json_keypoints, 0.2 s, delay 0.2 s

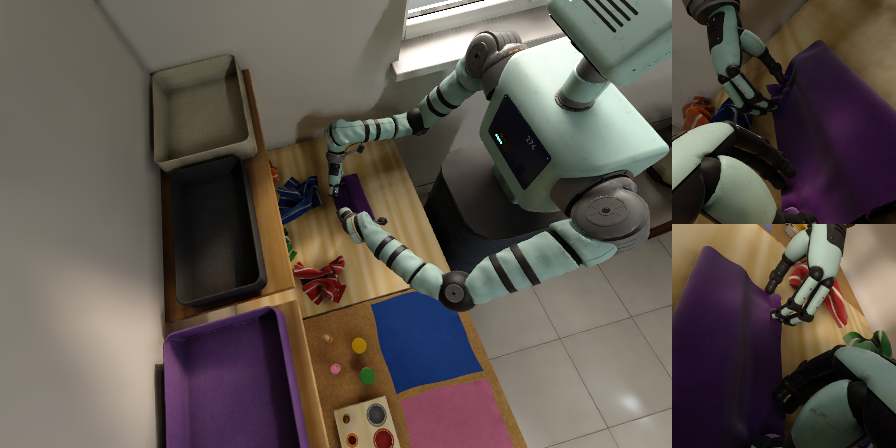R 485 -211 18, 0 0 -100, 51 86 0, 32, tips 13 17 104, 18 62 105, 3 62 105. L 486 -66 19, 0 0 -100, -30 96 0, 32, tips 12 -17 104, 18 -62 105, 3 -62 105. Base. Camera 568 332 955, -4 -40 -92, -96 25 -7
{"right": {"points": [485.6, -210.5, 138.2, 472.0, -233.0, 18.3, 498.5, -188.1, 18.2], "thumb": [12.9, 17.1, 104.4], "index": [17.5, 62.0, 105.4], "middle": [3.0, 61.5, 104.9]}, "left": {"points": [485.6, -65.6, 139.4, 478.2, -41.2, 19.3, 493.7, -91.0, 19.6], "thumb": [12.5, -16.9, 104.4], "index": [17.6, -61.6, 105.2], "middle": [3.5, -61.8, 105.3]}, "base": [0.0, 0.0, 0.000]}

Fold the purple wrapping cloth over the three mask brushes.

{"right": {"points": [485.3, -210.3, 129.7, 471.7, -232.9, 9.7, 498.3, -188.1, 9.6], "thumb": [13.1, 17.0, 104.3], "index": [17.5, 62.1, 105.4], "middle": [3.0, 61.6, 104.9]}, "left": {"points": [485.5, -66.1, 130.8, 478.1, -41.7, 10.6, 493.7, -91.5, 10.9], "thumb": [12.7, -16.8, 104.4], "index": [17.5, -61.7, 105.2], "middle": [3.5, -61.8, 105.2]}, "base": [0.0, -0.1, 0.000]}
